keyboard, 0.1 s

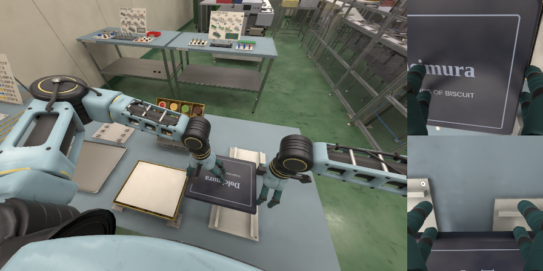R 216 492 172, 1 100 0, -23 0 -97, 100, tips 19 -58 131, 19 58 131, -19 58 131, -19 -58 131. L 8 484 221, 12 99 -3, -97 12 23, 112, tips 19 67 131, 19 -66 131, -19 -66 131, -19 67 131. Base. Head 15 50. Camera 1427, 0 77 64, 100 0 0

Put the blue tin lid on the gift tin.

R> x1 L> x11 B -4 0 0.0
